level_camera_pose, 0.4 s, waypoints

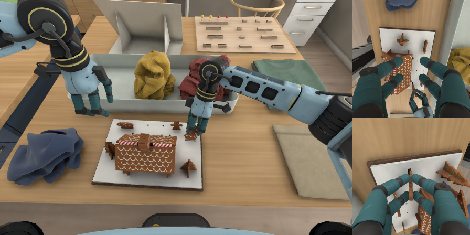R 63 504 297, -19 93 -32, -7 -34 -94, 0, tips 19 -9 131, 19 8 131, -19 8 130, -19 -8 130. L -200 339 274, 0 100 0, 1 0 100, 29, tips 19 23 131, 19 -22 130, -19 -23 131, -19 23 131. Base. Head 0 55. Camera 579, 0 82 57, 100 0 0
R516626324481593468493466406000t500500500i500500500m500500500r500500500 L450585319500600500501500600029t500500500i500500500m500500500r500500500 B500500500 E500500

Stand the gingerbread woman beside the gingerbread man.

R516628325481593468492466406000t500513494i500480489m500482490r500518490 L450585319500600500501500600030r500501500 B500499500
